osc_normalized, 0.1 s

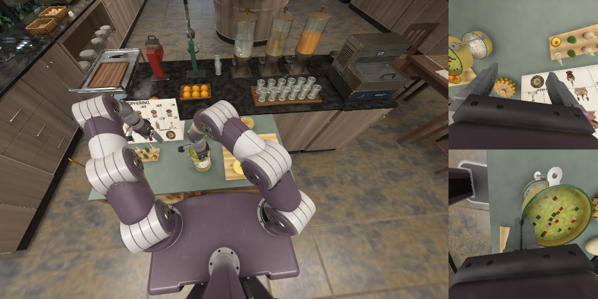R 411 80 188, 0 0 -100, 94 33 0, 6. L 523 342 255, 0 -18 -98, 46 87 -16, 94. Base. Camera 11 -4 940, 51 -5 -86, -10 -100 0

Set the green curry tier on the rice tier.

[0.000, 0.001, -0.019, 0.000, 0.000, 0.000, 0.99, 0.000, 0.000, 0.000, 0.000, 0.000, 0.000, -1.00, 0.000, 0.000, 0.000]
